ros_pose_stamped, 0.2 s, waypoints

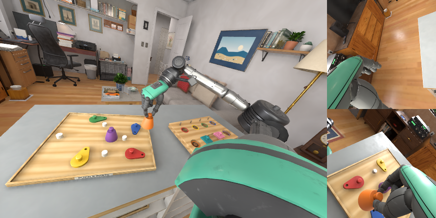R 406 -384 175, 2 0 -100, 30 95 0, 6, tips 15 31 124, 16 60 126, 7 46 63, -10 43 56, -22 41 51. L 447 220 385, 0 0 -100, -100 0 0, 96, tips 15 12 123, 21 -106 124, 4 -106 125, -13 -107 122, -28 -104 102. Base. Head -55 20. Camera 178 -76 416, 43 -77 -47, -79 -57 21
right_pose: {position: {x: 0.4057, y: -0.3843, z: 0.1747}, orientation: {x: 0.153, y: 0.988, z: 0.000, w: 0.008}}
right_gripper: {position: 0.0064}
right_thumb: {thumb_x: 0.0154, thumb_y: 0.0315, thumb_z: 0.1242}
right_index: {index_x: 0.0156, index_y: 0.0602, index_z: 0.1256}
right_middle: {middle_x: 0.0067, middle_y: 0.0455, middle_z: 0.0629}
right_ring: {ring_x: -0.0097, ring_y: 0.0432, ring_z: 0.0557}
right_little: {little_x: -0.0218, little_y: 0.0414, little_z: 0.0510}
left_pose: {position: {x: 0.4472, y: 0.2200, z: 0.3854}, orientation: {x: 0.707, y: -0.707, z: -0.001, w: 0.001}}
left_gripper: {position: 0.0960}
left_thumb: {thumb_x: 0.0151, thumb_y: 0.0120, thumb_z: 0.1231}
left_index: {index_x: 0.0211, index_y: -0.1057, index_z: 0.1242}
left_middle: {middle_x: 0.0040, middle_y: -0.1062, middle_z: 0.1253}
left_ring: {ring_x: -0.0125, ring_y: -0.1069, ring_z: 0.1215}
left_little: {little_x: -0.0281, little_y: -0.1044, little_z: 0.1022}
base: {forward: 0.0000, left: 0.0000, turn_left: 0.000}
head: {pan: -0.964, tilt: 0.354}

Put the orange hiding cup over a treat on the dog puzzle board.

right_pose: {position: {x: 0.3607, y: -0.4226, z: 0.1732}, orientation: {x: 0.151, y: 0.989, z: 0.000, w: 0.004}}
right_gripper: {position: 0.0000}
right_thumb: {thumb_x: 0.0168, thumb_y: 0.0415, thumb_z: 0.1212}
right_index: {index_x: 0.0170, index_y: 0.0509, index_z: 0.1229}
right_middle: {middle_x: 0.0066, middle_y: 0.0447, middle_z: 0.0635}
right_ring: {ring_x: -0.0098, ring_y: 0.0434, ring_z: 0.0555}
right_little: {little_x: -0.0215, little_y: 0.0414, little_z: 0.0509}
left_pose: {position: {x: 0.4473, y: 0.2200, z: 0.3853}, orientation: {x: 0.707, y: -0.707, z: -0.001, w: 0.001}}
base: {forward: -0.0001, left: 0.0000, turn_left: 0.000}
